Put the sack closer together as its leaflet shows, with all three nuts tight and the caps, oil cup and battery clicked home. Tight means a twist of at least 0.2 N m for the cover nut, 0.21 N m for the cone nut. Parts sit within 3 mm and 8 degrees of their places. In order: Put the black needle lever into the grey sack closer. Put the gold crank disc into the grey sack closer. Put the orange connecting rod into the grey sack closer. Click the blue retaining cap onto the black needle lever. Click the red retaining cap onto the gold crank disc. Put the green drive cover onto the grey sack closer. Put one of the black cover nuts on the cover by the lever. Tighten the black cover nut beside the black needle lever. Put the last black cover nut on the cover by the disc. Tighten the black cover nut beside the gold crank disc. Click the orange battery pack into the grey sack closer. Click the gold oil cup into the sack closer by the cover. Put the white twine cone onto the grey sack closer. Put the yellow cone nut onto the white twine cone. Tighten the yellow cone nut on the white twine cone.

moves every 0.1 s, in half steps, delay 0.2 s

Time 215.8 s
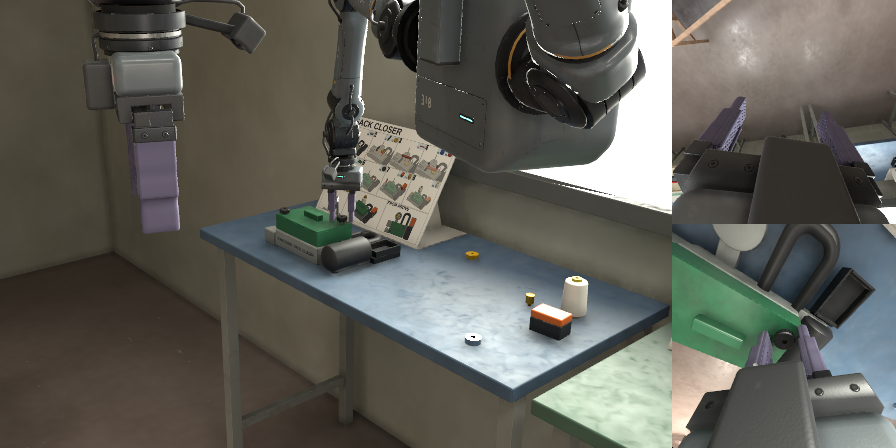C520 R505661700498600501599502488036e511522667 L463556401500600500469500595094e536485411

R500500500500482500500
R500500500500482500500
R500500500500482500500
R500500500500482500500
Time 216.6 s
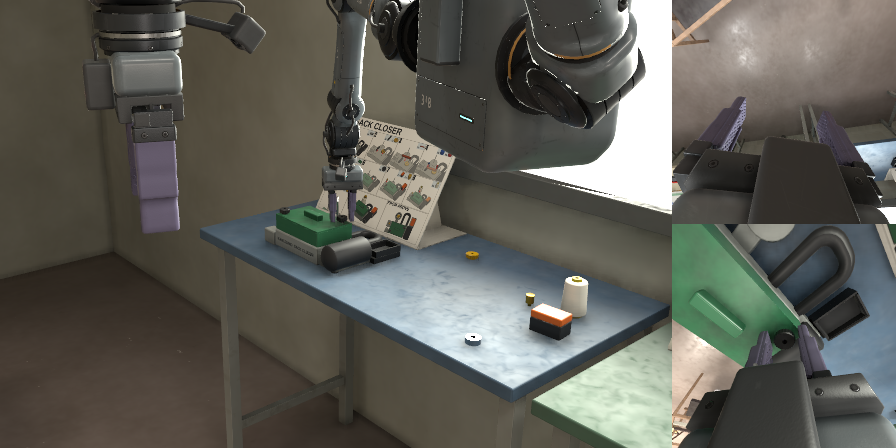C520 R505661700498600500598502517036e510522667 L463556401500600500469500595094e536485411

R502502499500492500500e485504494
R500500500e496502498
hold
hold
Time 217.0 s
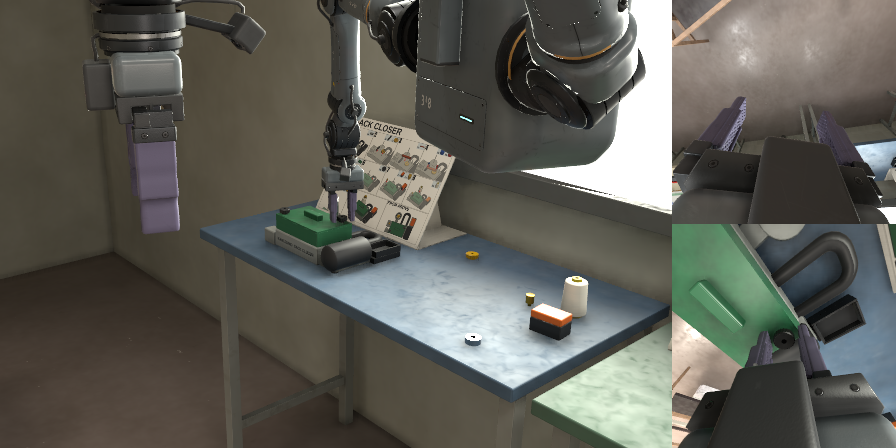C520 R505661700498600500597502526036e504523665 L463556401500600500469500595094e536485411

R500500500500500500464
hold
hold
hold
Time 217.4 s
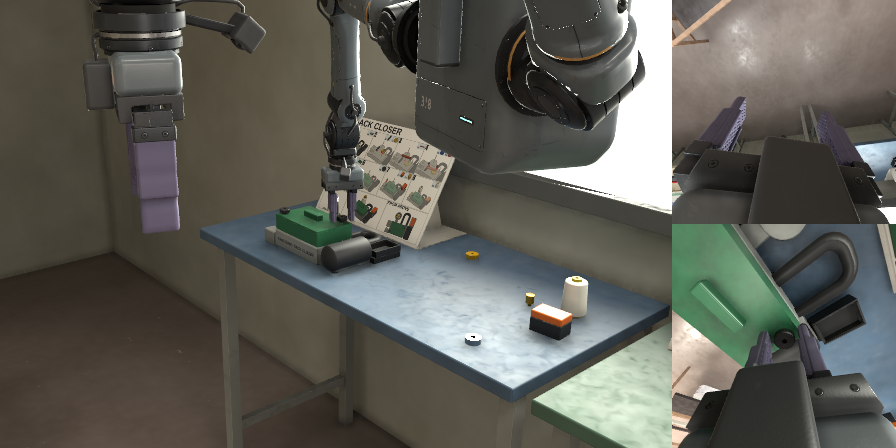C520 R505661700498600500597502526036e504523665 L463556401500600500469500595094e536486411

hold
hold
R500500500500522500500
R498500501500568500500
R498500501500604500500
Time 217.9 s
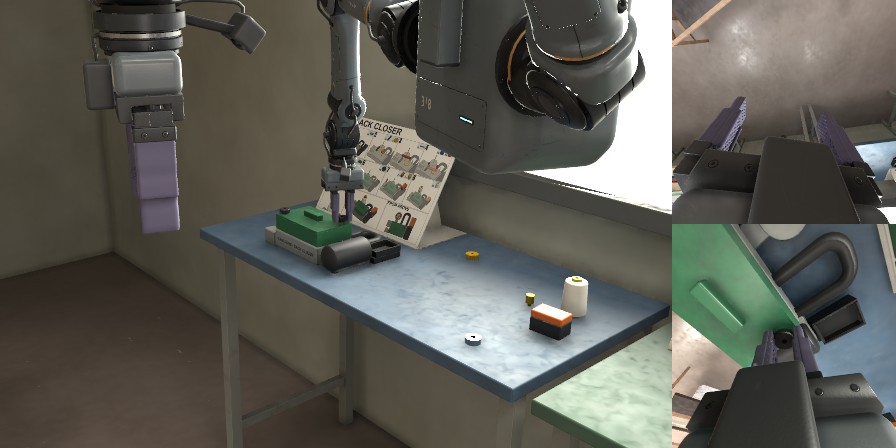C520 R505662700498600500597502526024e504523665 L463556401500600500469500595094e536486411

R500500500500614500500
R500500500500614500500
R500500500500616500500
R500500500500616500500
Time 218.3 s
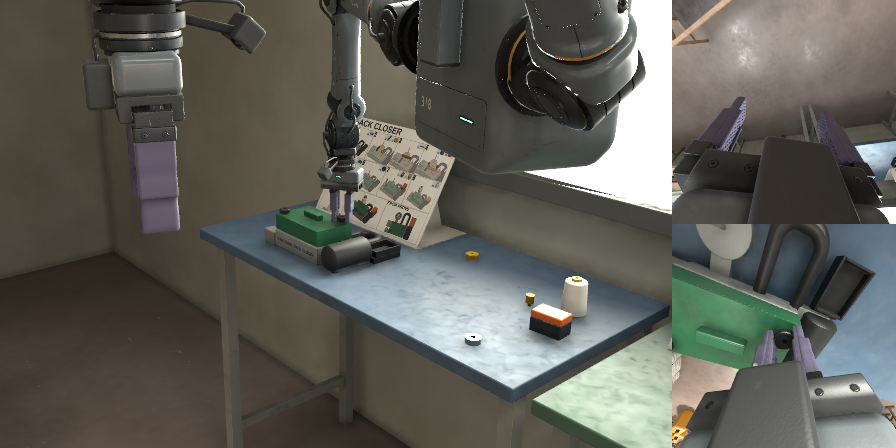C520 R505662700499600501592502460024e506523665 L463556401500600500469500595094e536486411

R500498500500614500500
R500498500500616500500
R500498500500616500500
R500498500500616500500
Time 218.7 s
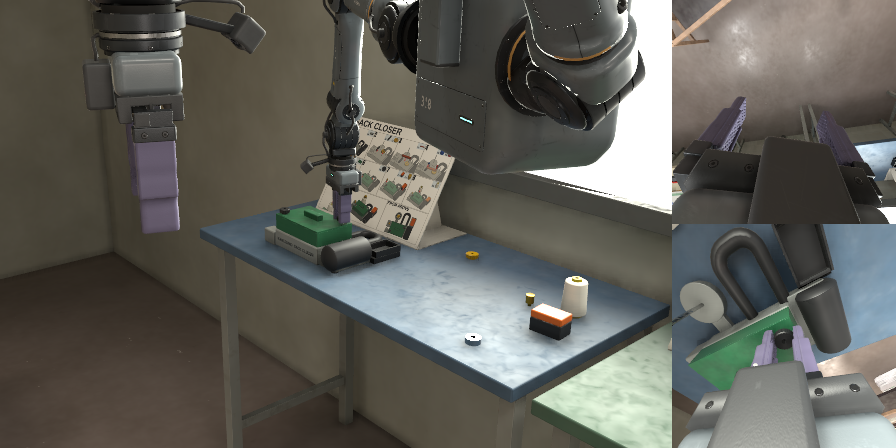C520 R506662699500600502528502404024e508522666 L463556401500600500469500595094e536486411

R500500500500616500500
R499500498500616500500
R499500498500616500500
R499500498500616500500
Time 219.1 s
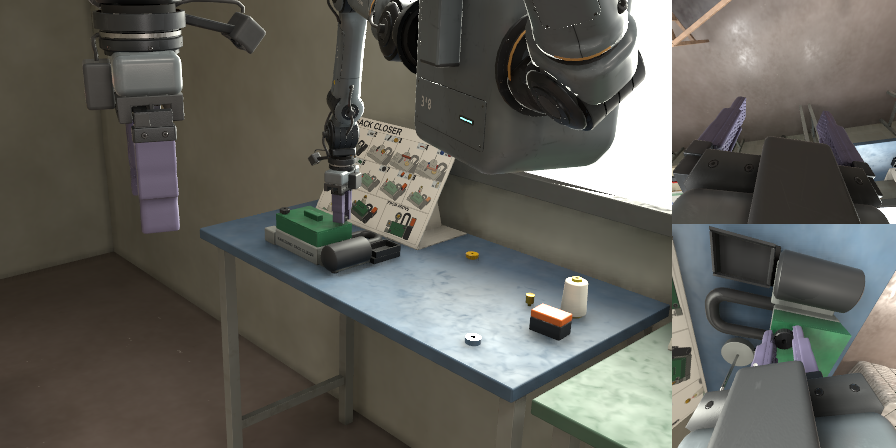C520 R505662698502600501444502417024e511522667 L463556401500600500469500595094e536486411

R500500497500616500500
R500500497500616500500e521500507
R500500497500616500500
R499500498500616500500
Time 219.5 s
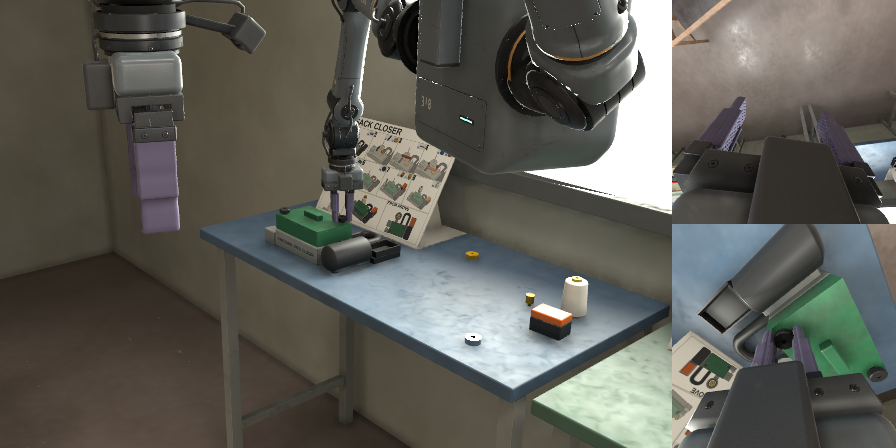C520 R504662698502600500400502491024e513522667 L463556401500600500469500595094e536486411

R499500498500616500500
R499500498500616500500
R499500498500616500500
R498500497500614500500
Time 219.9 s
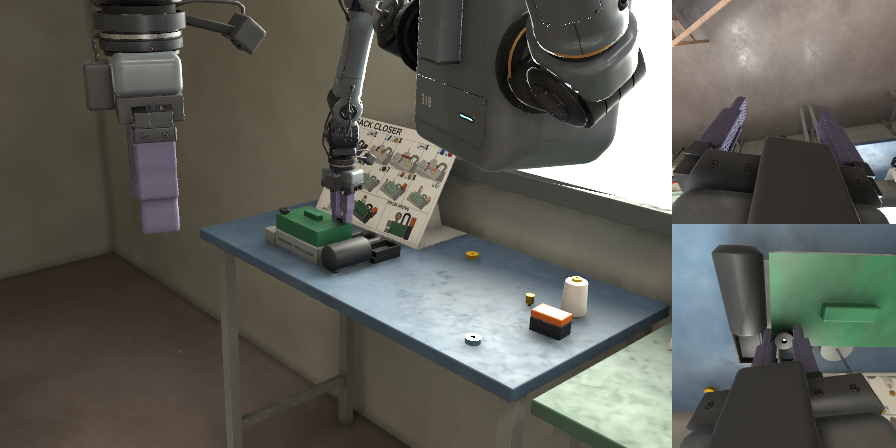C520 R503662698501600498430502571024e517523668 L463556401500600500469500595094e536485411

R499500498500616500500
R497500500500616500500e527504504
R497500500500616500500
R497498500500616500500
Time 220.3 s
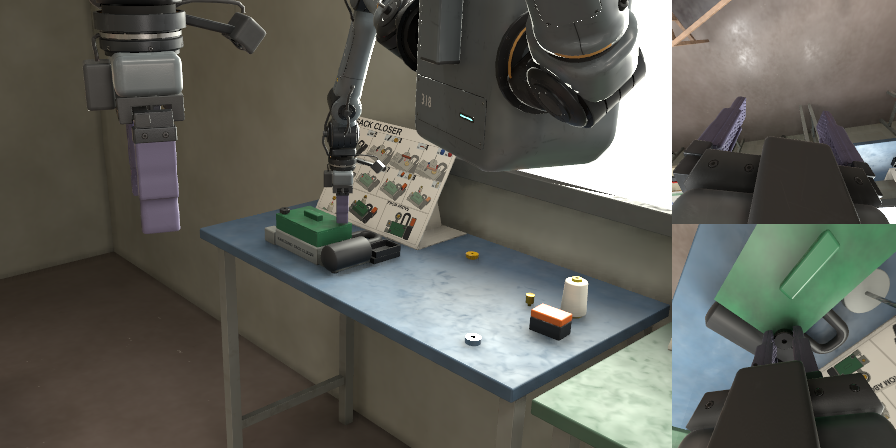C520 R503662700500600498510502600024e521523669 L463556401500600500469500595094e536485411

R497498500500616500500
R497498500500592500500
R498498501500548500500
hold
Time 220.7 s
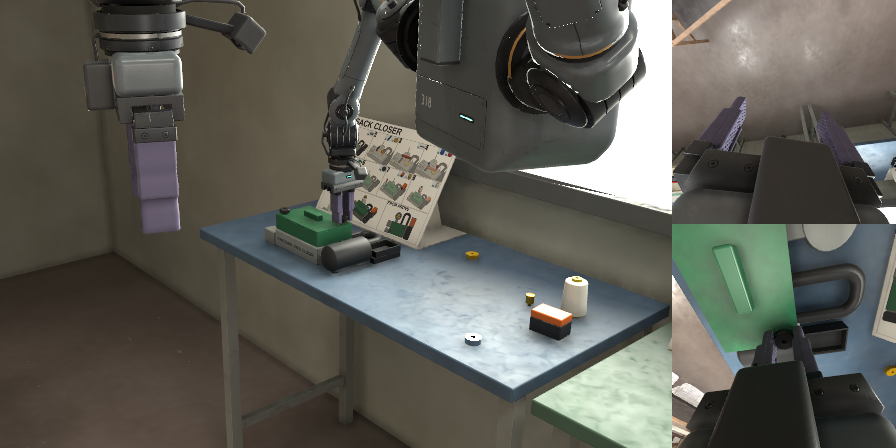C520 R504662700499600499583501556024e526525670 L463556401500600500469500595094e536485411

hold
R497498500500498500515
R497498500500498500512
hold
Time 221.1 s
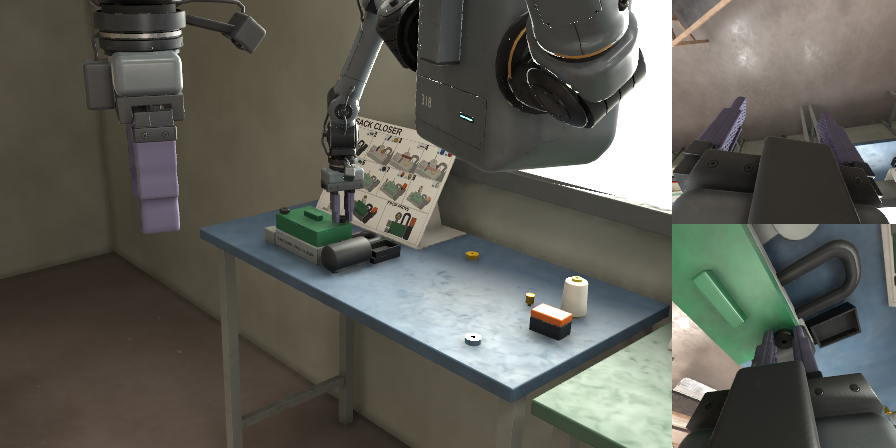C520 R505662700499600499593501537024e528525670 L463556401500600500469500595094e536485411

R498498501500492500500
R501500502500452500500
R500502500500410500500
R500502500500390500500
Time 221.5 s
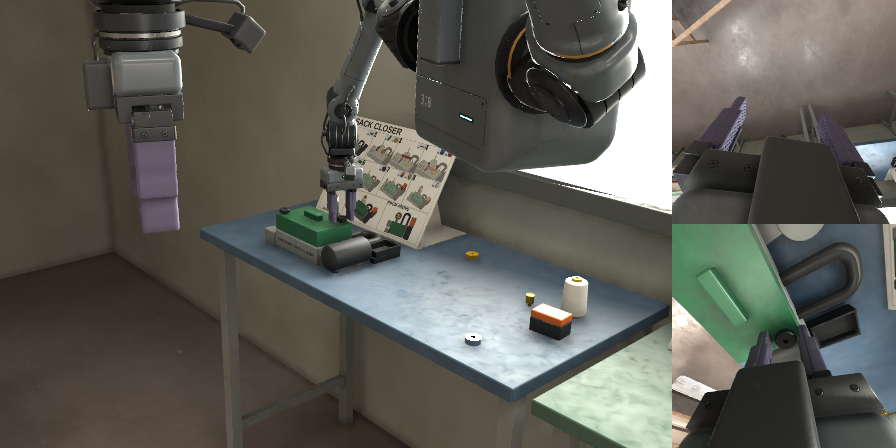C520 R504661700499600499590502544036e527525670 L463556401500600500469500595094e536485411

R500500500501386502500
R502500499500386500500
R502500499500386500500
R500500500500384500500
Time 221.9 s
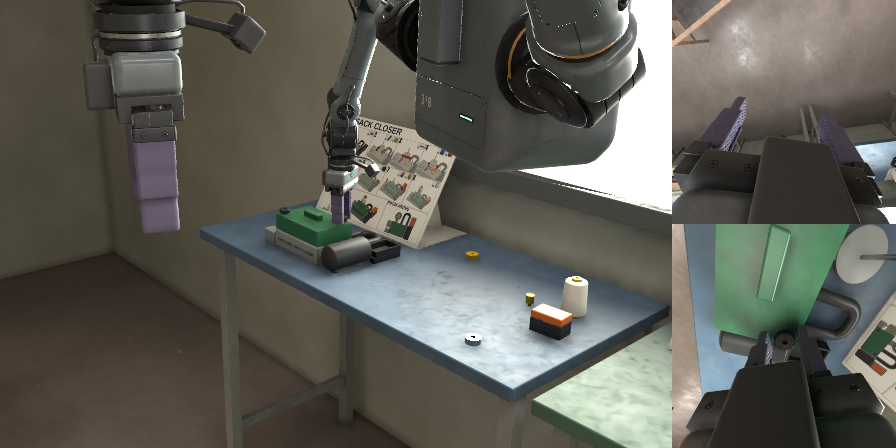C520 R503662700499600499528502596036e522523669 L463556401500600500469500595094e536485411

R500500500500386500500
R500500500500386500500
R500500500500386500500
R500500500500386500500e493498498
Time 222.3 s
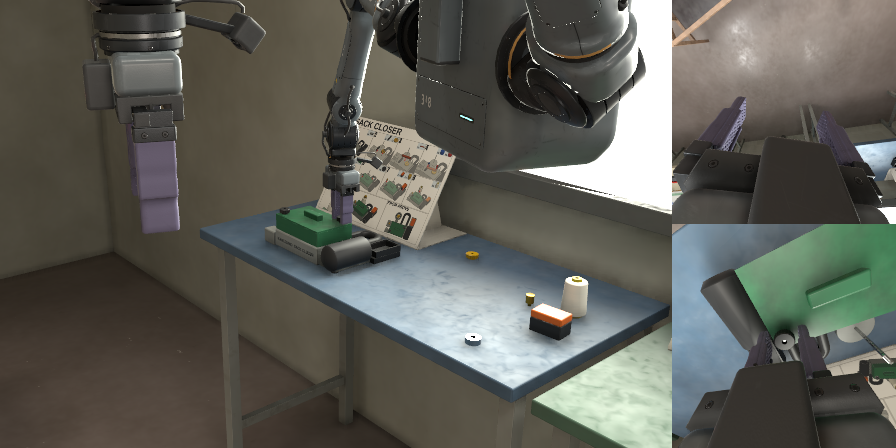C520 R503662699501600498445502583036e518523669 L463556401500600500469500595094e536485411

R500500500500386500500
R500498500500386500500
R500500500500386500500
R500500500500386500500
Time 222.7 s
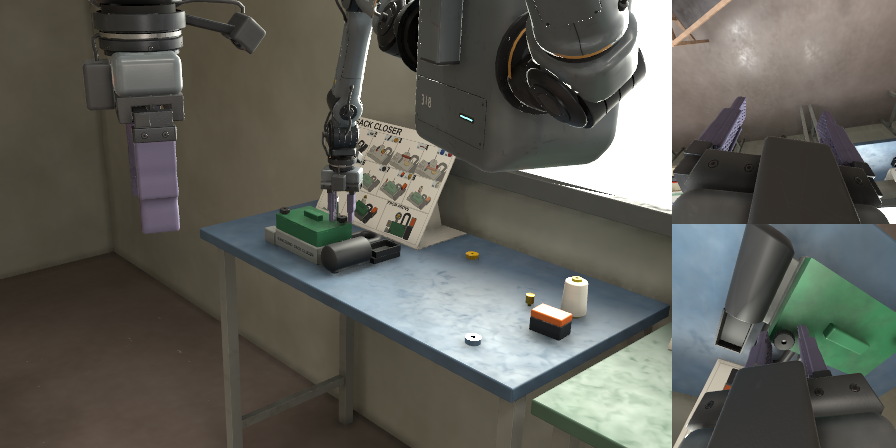C520 R504662698502600499401502512036e515522668 L463556401500600500469500595094e536485411

R500500500500386500500
R500498500500384500500
R500500500498386501500
R500500500500386500500
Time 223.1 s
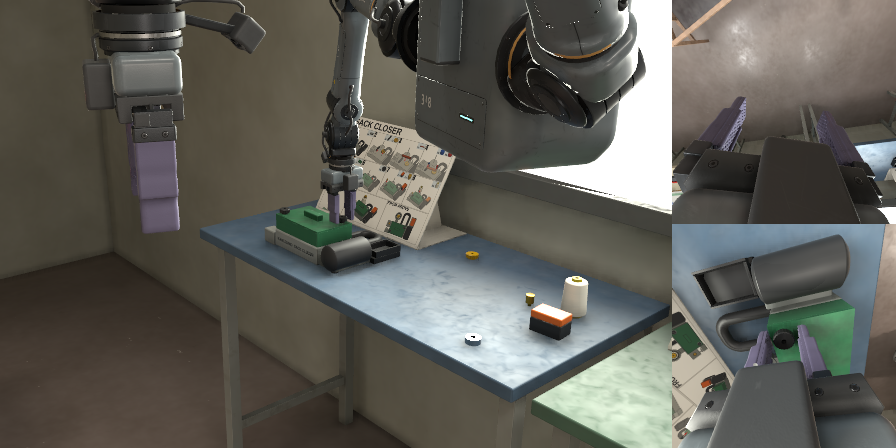C520 R505662698502600501427502432036e512522667 L463556401500600500469500595094e536485411

R500500500500386500500
R500500500500386500500
R500502500500386500500
R500502500498386501500
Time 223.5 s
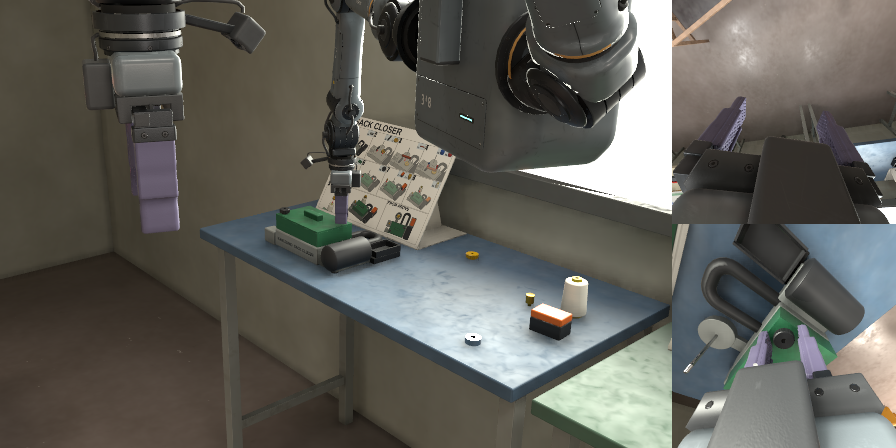C520 R506661698501600502505502400036e509522666 L463556401500600500469500595094e536485411

R500500500498394501500
R500498500500434500500
R500500500500476500500
R500500500
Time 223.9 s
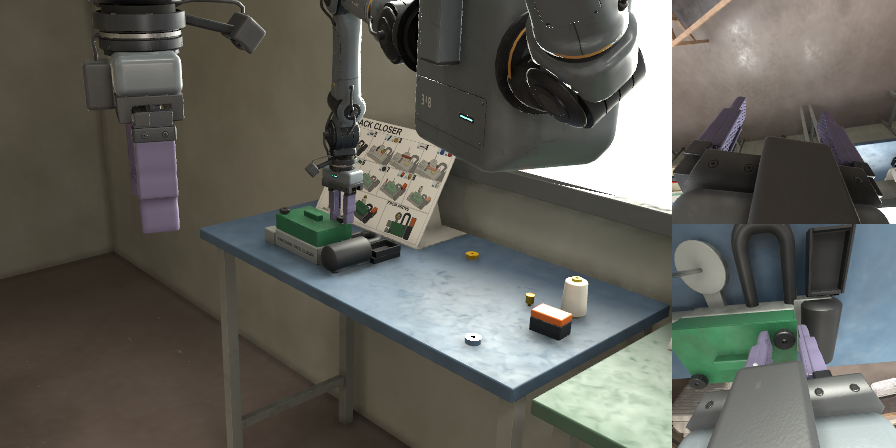C520 R506662699499600501575502434036e506523666 L463556401500600500469500595094e536485411

hold
R498500501500502500464
R500500500
hold
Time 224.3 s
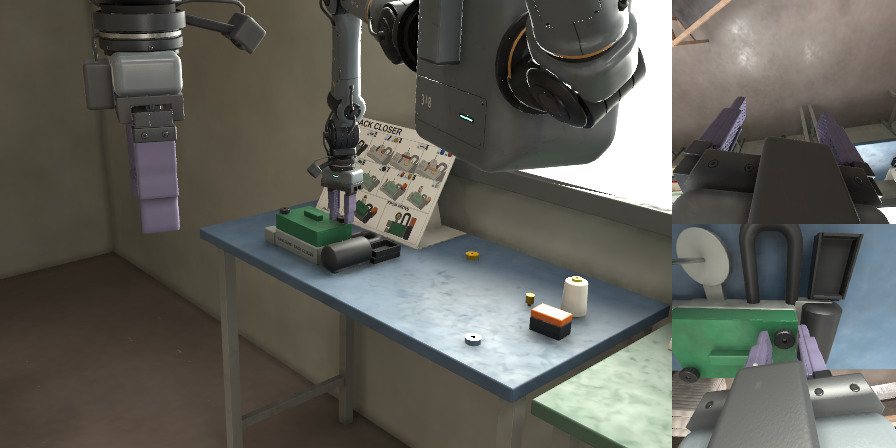C520 R506662700499600501578501437036e506523665 L463556401500600500469500595094e536485411

hold
hold
hold
R500500500500508500500e507498502
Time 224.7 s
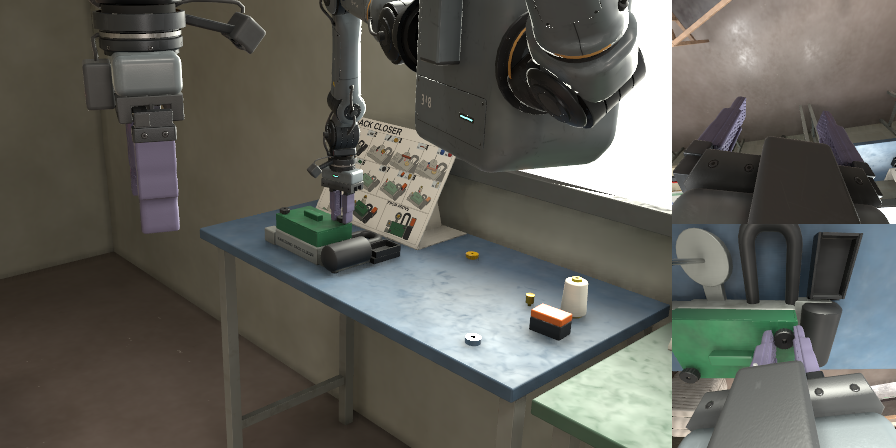C520 R506662699499600501578501437026e506523665 L463556401500600500469500595094e536485411

R500500500500548500500e511498504
R500500500500590500500e511498504
R500500500500610500500e512498503
R500500500500614500500
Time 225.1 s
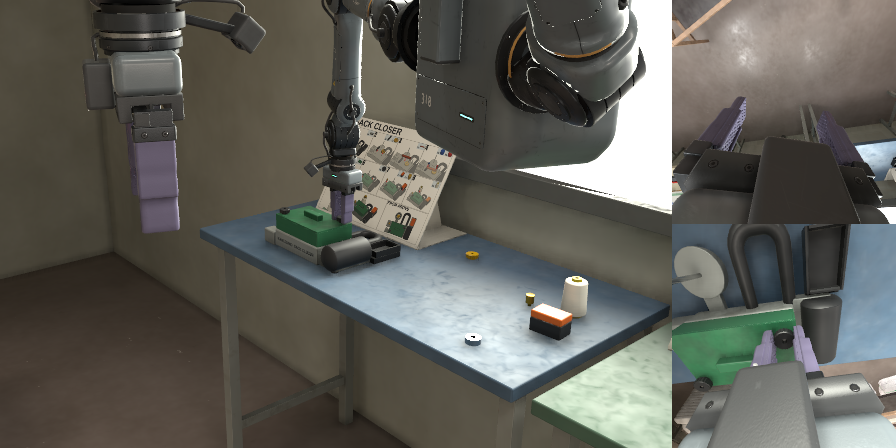C520 R506662699499600501559501420026e507523666 L463556401500600500469500595094e536485411

R500500500500614500500
R502500499500614500500
R502500499500614500500
R502500499500614500500
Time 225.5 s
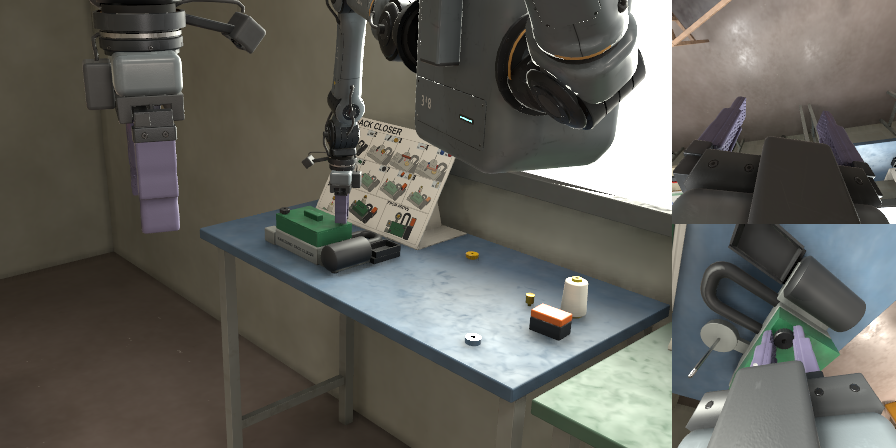C520 R506662698500600501478501403026e510523666 L463556401500600500469500595094e536485411

R502500499500616500500
R500500497499614498500
R500500497500614500500
R500500497500616500500
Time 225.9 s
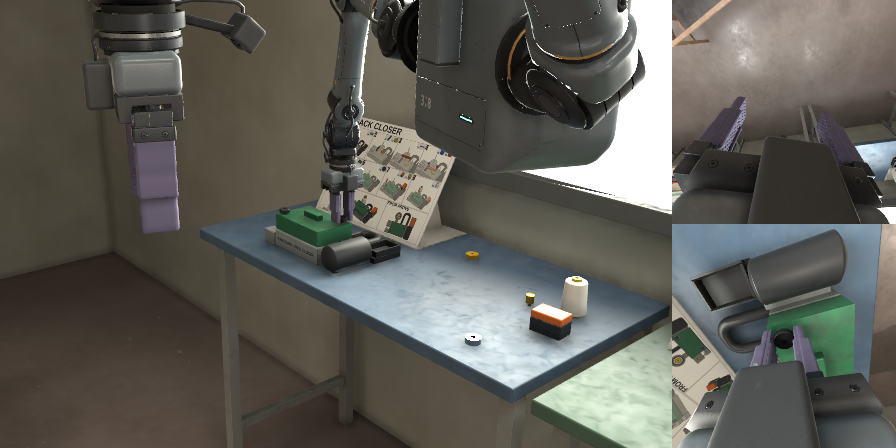C520 R505662698501600501411501454026e512522667 L463556401500600500469500595094e536485411

R500500497500616500500
R499500498498614501500
R499500498498614501500e521502507
R499502498498614501500e522504505
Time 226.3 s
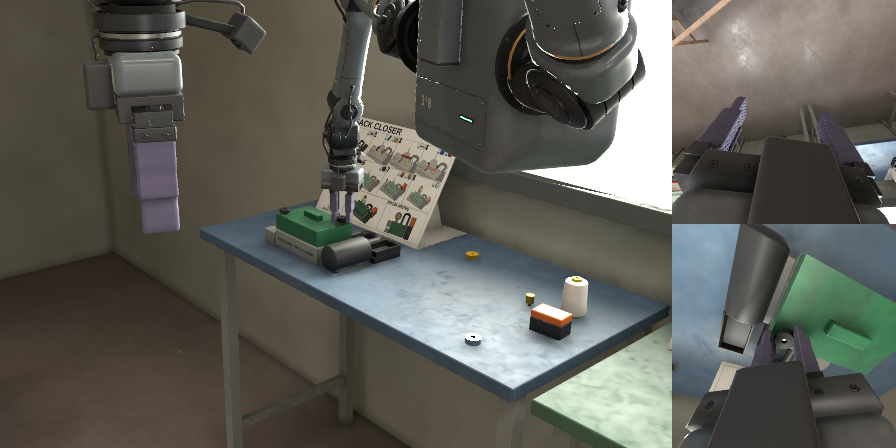C520 R504662698501600499408501539026e515522668 L463556401500600500469500595094e536485411

R499502498498614501500
R499500498500614500500
R499500498500614500500
R497502500500614500500
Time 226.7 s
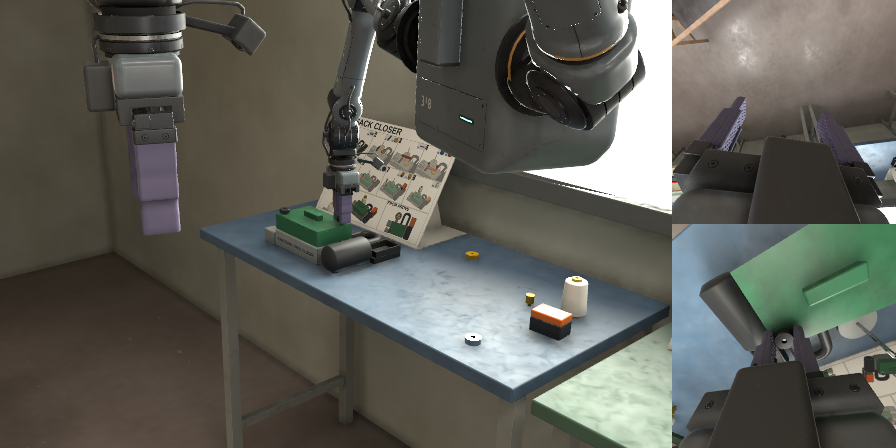C520 R503662699500600499470501595026e519523669 L463556401500600500469500595094e536486411

R497502500500614500500
R497502500500614500500
R497502500500614500500
R497502500500606500500
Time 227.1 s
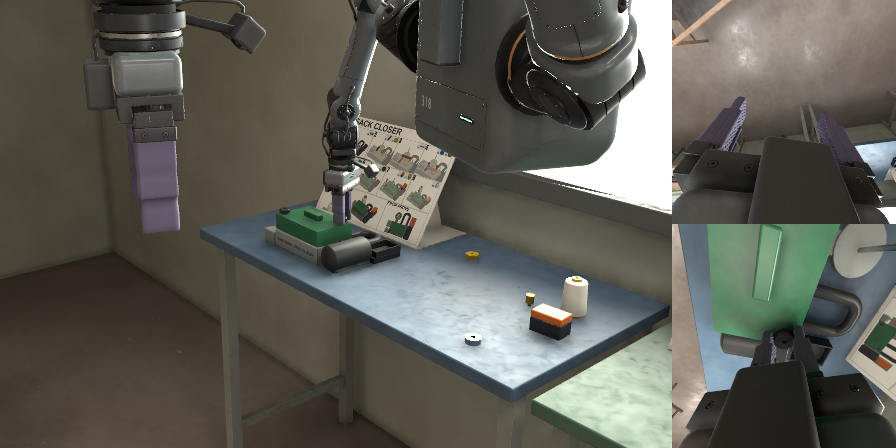C520 R504662700499600499553501585026e523524669 L463556401500600500469500595094e536485411

R497502500500566500500e521508504
R497502500500524500500e512506503
Re500502500
hold
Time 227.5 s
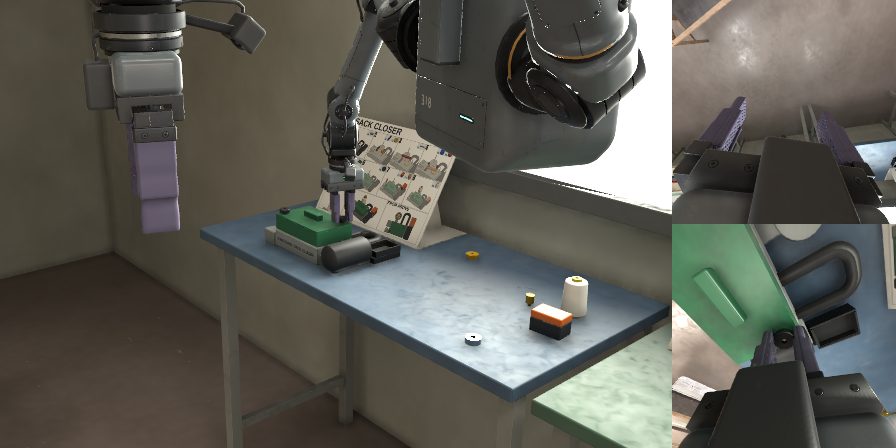C520 R505662700499600499593502538026e527525670 L463556401500600500469500595094e536485411

hold
R497500500500498500515
R497500500500498500511
hold
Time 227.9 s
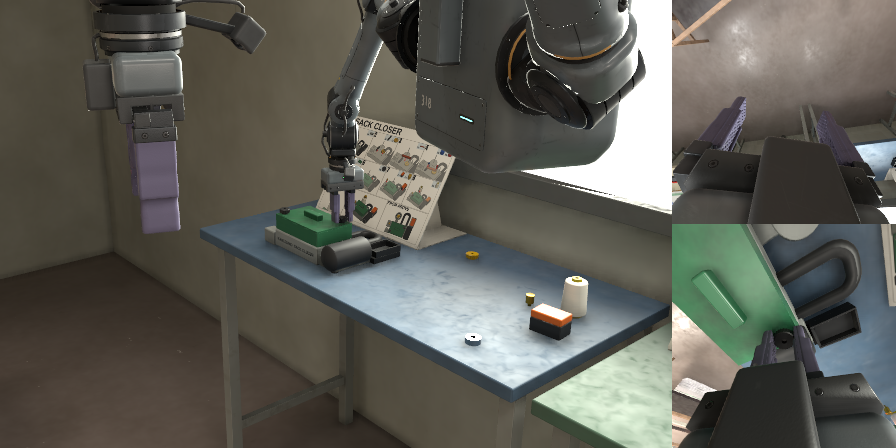C520 R505662700499600499593502537026e528525670 L463556401500600500469500595094e536485411

R497502500500490500500
R501500502500450500500
R501500502501410502500
R501500502501390502500
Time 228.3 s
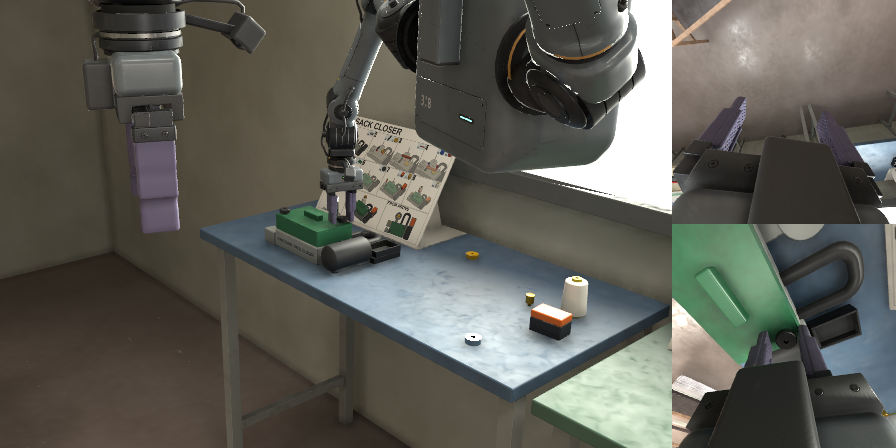C520 R504662700499600499590502544037e527525670 L463556401500600500469500595094e536485411

R500500500500386500500
R501500502500386500500
R500500500500386500500
R502498499500386500500
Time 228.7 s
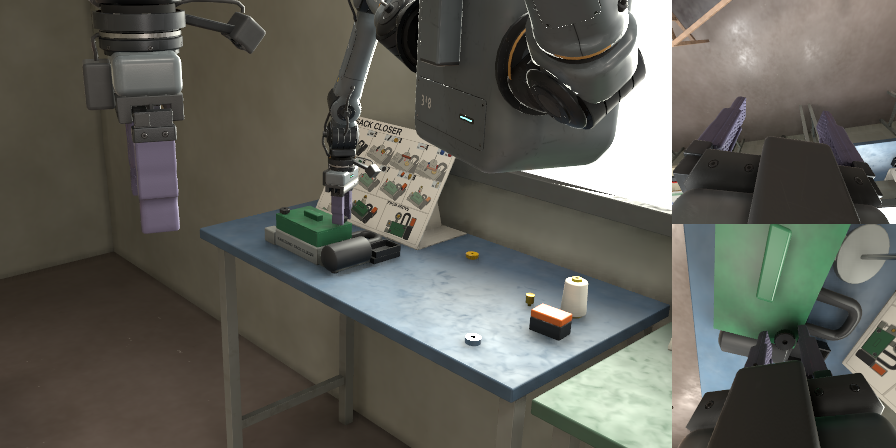C520 R503662700499600498528502596037e522524669 L463556401500600500469500595094e536485411

R500500500500386500500
R500500500500386500500
R500500500500386500500
R500500500501386502500
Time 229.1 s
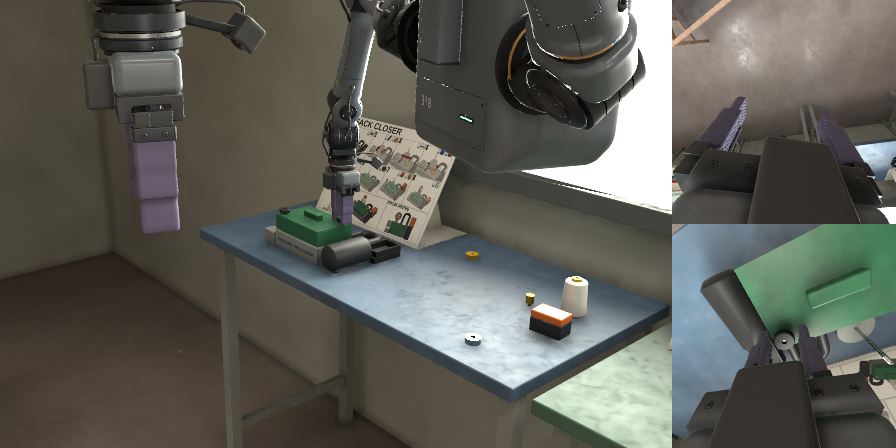C520 R503662699501600498445502583037e518523669 L463556401500600500469500595094e536485411

R500500500501386502500
R500500500500386500500e493500498
R498500501500386500500
R498500501500386500500
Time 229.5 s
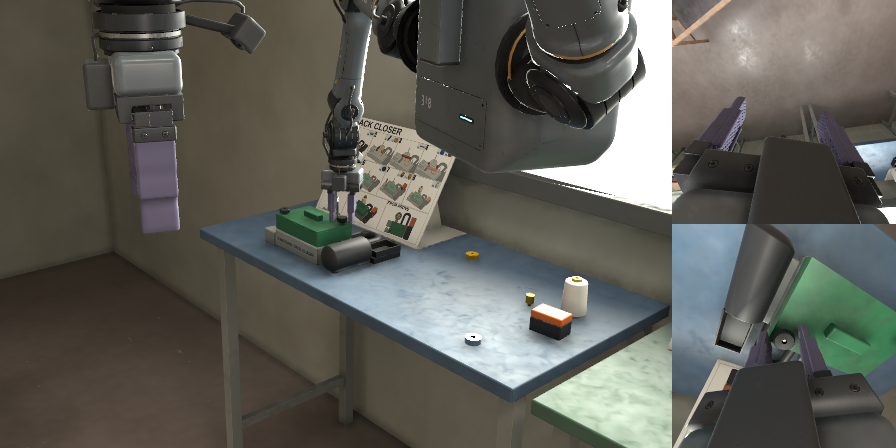C520 R504662698501600499401501512037e514523668 L463556401500600500469500595094e536485411

R500500500500386500500
R499500498501384502500
R502500499501384502500
R502500499500386500500
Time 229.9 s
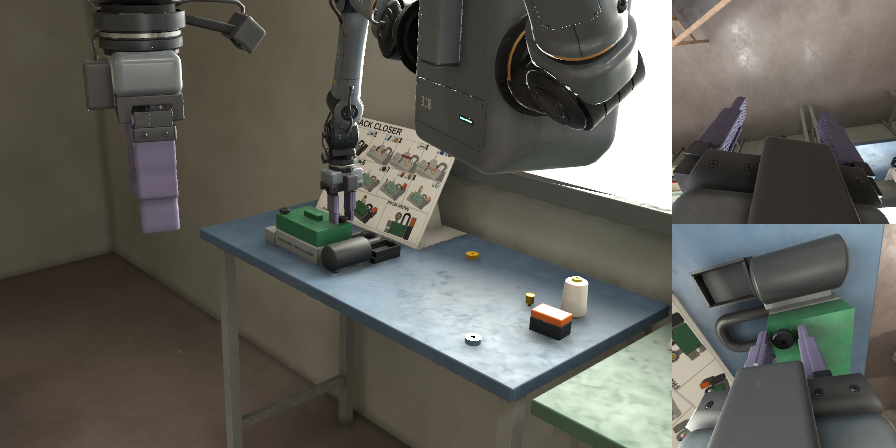C520 R505662698502600500427501432037e512523667 L463556401500600500469500595094e536486411

R500500500500386500500
R500500500500386500500
R500500500500386500500e494500499
R500500500500386500500
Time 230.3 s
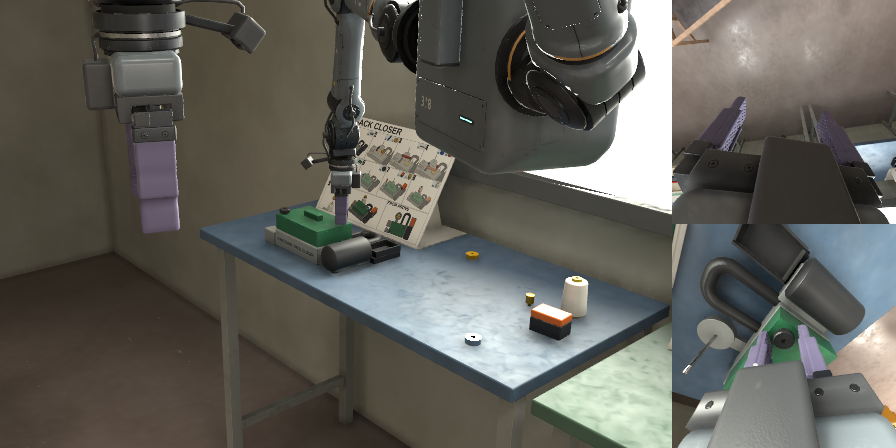C520 R506662698500600502505502400037e509523666 L463556401500600500469500595094e536486411

R500500500500394500500
R502502499500434500500
R500500500
hold
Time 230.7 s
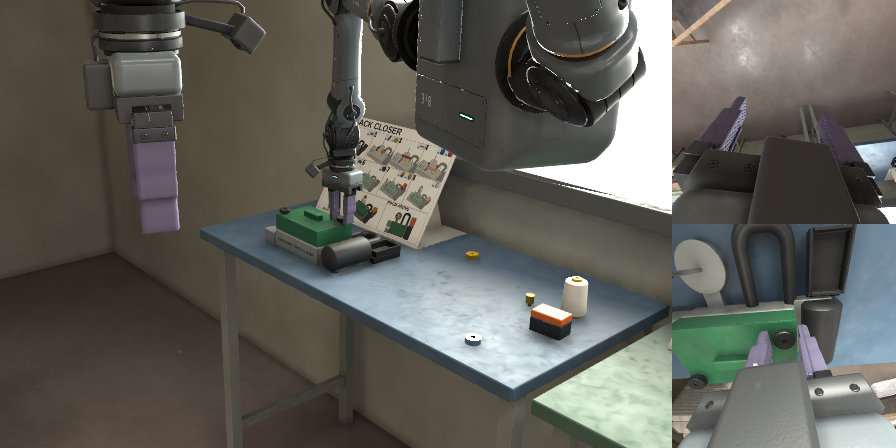C520 R506662699499600501575502434037e507523666 L463556401500600500469500595094e536485411

hold
R500500500500500500464
hold
hold
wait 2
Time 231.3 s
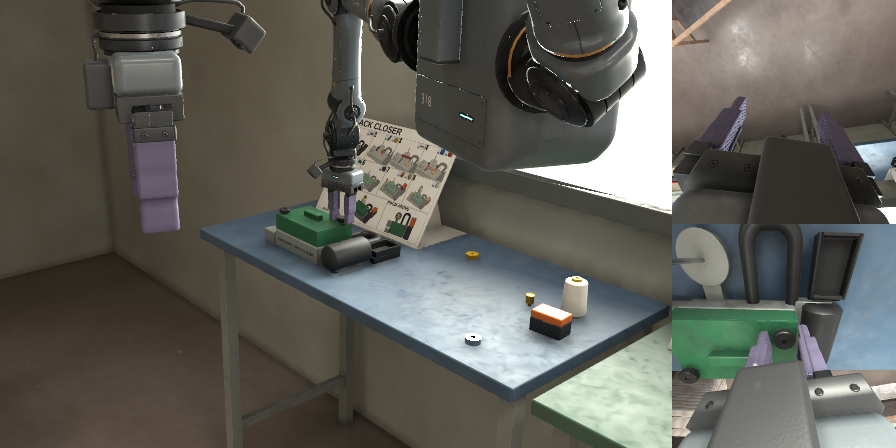C520 R506662699499600501578502437037e507523666 L463556401500600500469500595094e536485411

hold
R500500500500526500500
R500500500500572500500
R500500500500604500500
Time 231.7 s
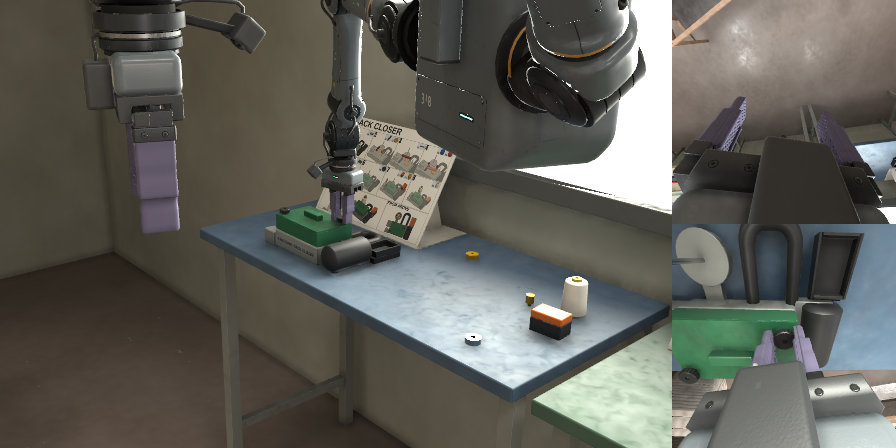C520 R506662699499600501578502437026e507523666 L463556401500600500469500595094e536485411

R500500500500614500500
R500500500500614500500
R500500500500614500500
R502500499500614500500
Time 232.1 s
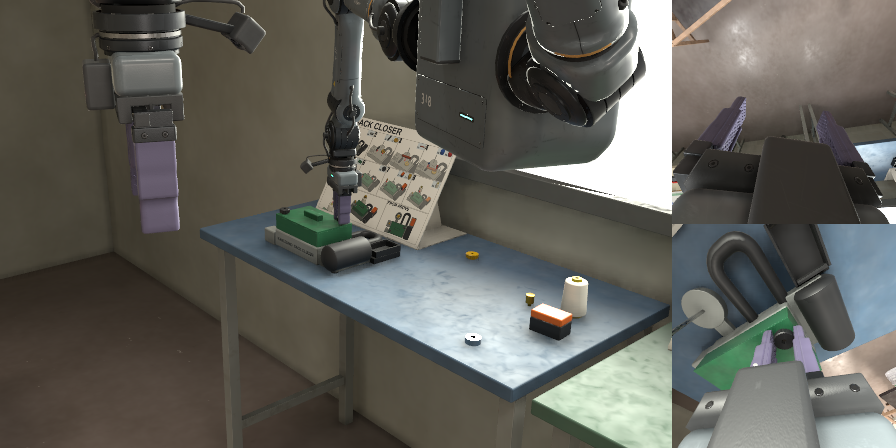C520 R506662699500600502520502402026e508523666 L463556401500600500469500595094e536485411

R502500499500614500500
R502500499500614500500e519500505
R502500499498614501500
R500500497498616501500
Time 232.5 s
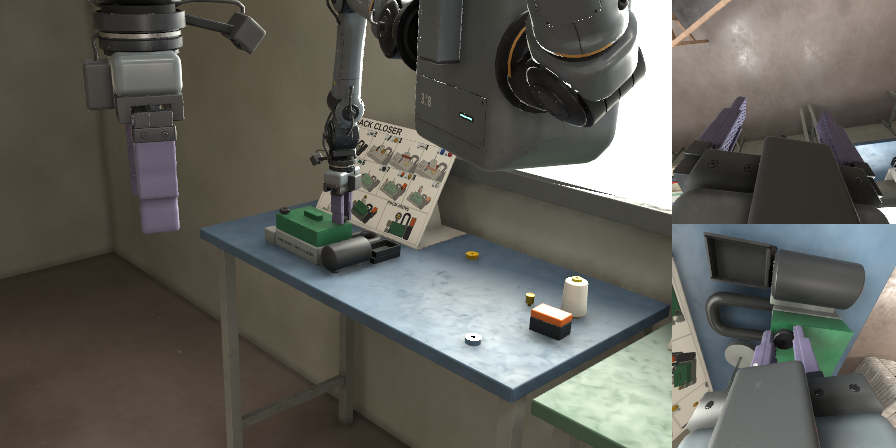C520 R505662698501600501439502421026e510523667 L463556401500600500469500595094e536485411

R499500498500614500500
R499500498498614501500
R499500498498614501500
R499500498500616500500
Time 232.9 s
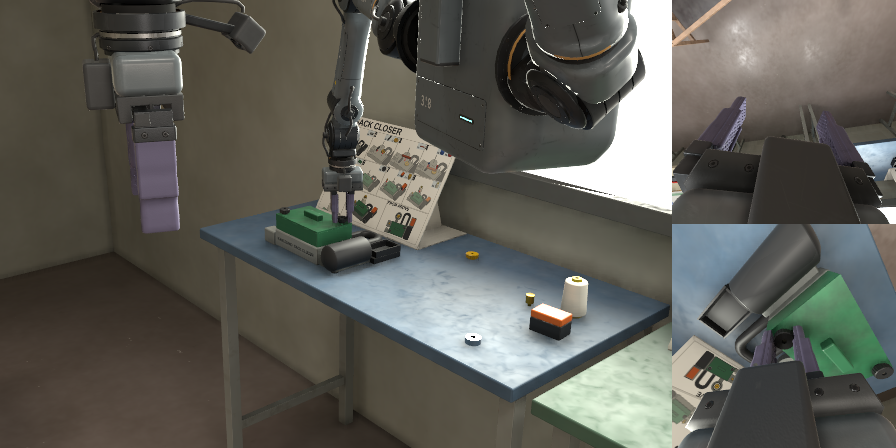C520 R504662698502600500400502496026e514523668 L463556401500600500469500595094e536485411

R498500497500614500500
R498500497498614501500
R498500497498614501500
R499500498500614500500
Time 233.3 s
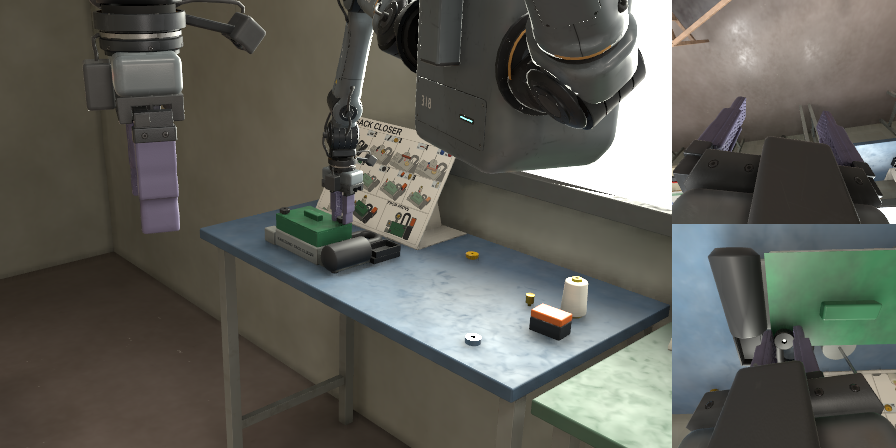C520 R503662699501600499433502574026e517523668 L463556401500600500469500595094e536485411

R499500498500614500500
R497500500500614500500e525506506
R497500500500614500500
R497500500501614502500
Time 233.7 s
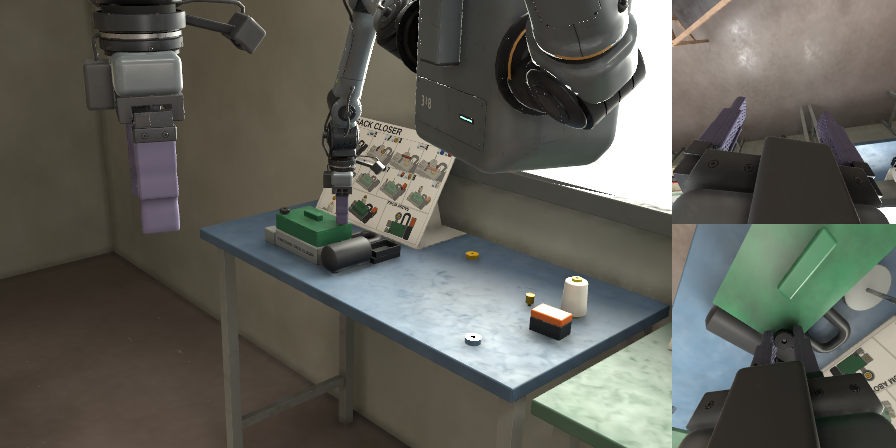C520 R504662700500600498513502599026e520524669 L463556401500600500469500595094e536485411

R497500500501614502500
R497500500500590500500
R498500501500542500500
R498500501500510500500
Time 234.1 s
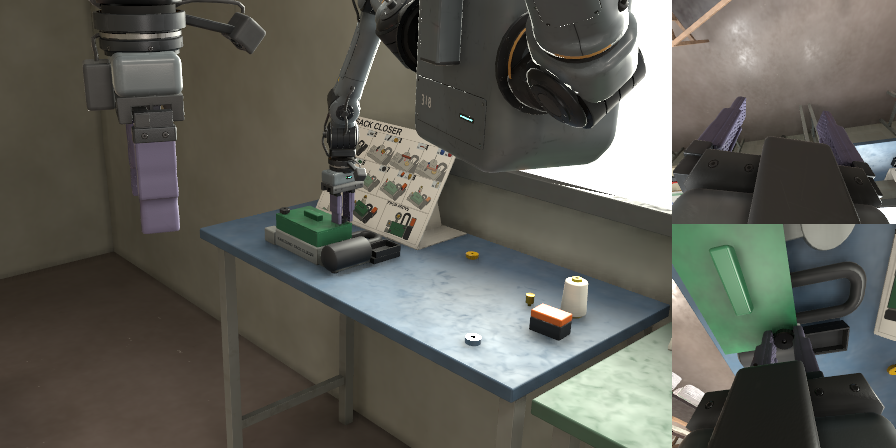C520 R504662700499600499584501554026e526525670 L463556401500600500469500595094e536485411

hold
hold
R498500501501500502515
R498500501501500502511
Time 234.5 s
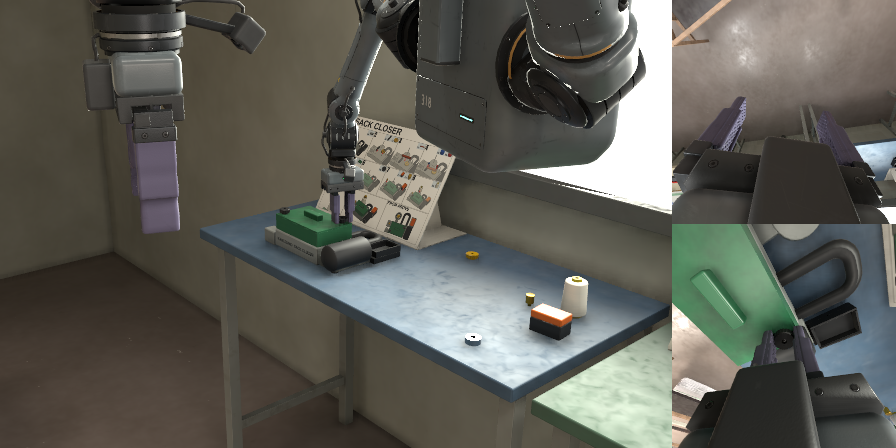C520 R505662700499600499593501537026e527525670 L463556401500600500469500595094e536485411

R498500501500498500500
R498500501500490500500
R500500500500452500500
R502500499500410500500
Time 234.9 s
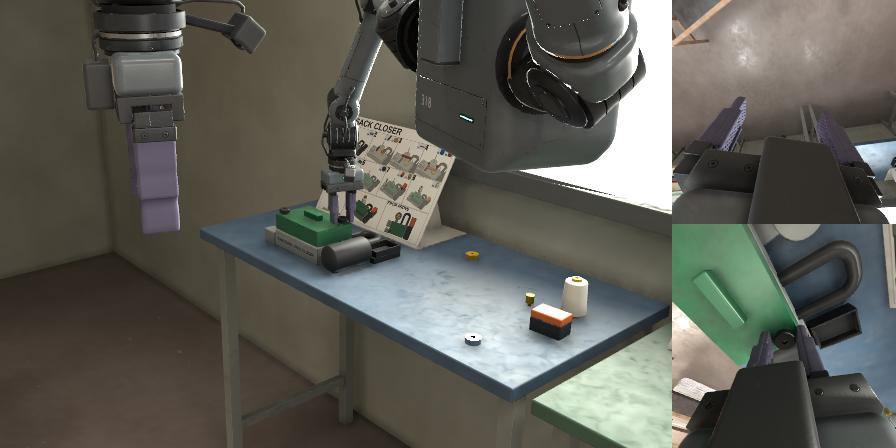C520 R504662700498600500592502538039e527525670 L463556401500600500469500595094e536485411

R500500500500390500500
R500500500500386500500
R500500500500386500500
R500500500500386500500
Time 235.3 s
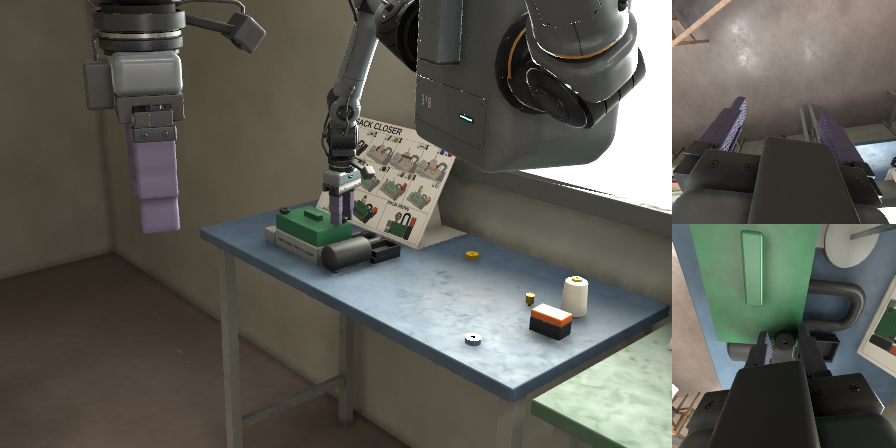C520 R503662700499600499548502588037e523524670 L463556401500600500469500595094e536485411

R500500500500386500500
R500500500500386500500
R500502500500386500500
R500502500500386500500
